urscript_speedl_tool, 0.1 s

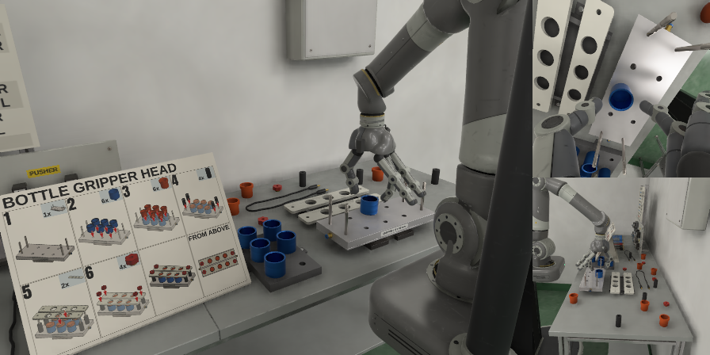R 258 413 964, 2 100 -1, 76 -2 -66, 63, tips 0 -44 175, 30 123 159, 0 42 178, -30 124 157. Base. Camera 524, -1 36 93, 100 4 0

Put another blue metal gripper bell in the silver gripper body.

speedl(in_tool([-0.071, -0.024, -0.128, 0.02, 0.01, -0.09]), a=5)
rq_move(148)
set_thumb([0.000, 0.000, 0.000])
set_index([0.000, 0.000, 0.000])
set_middle([0.000, 0.000, 0.000])
set_ring([0.000, 0.000, 0.000])
set_base([0.000, 0.000, 0.00])
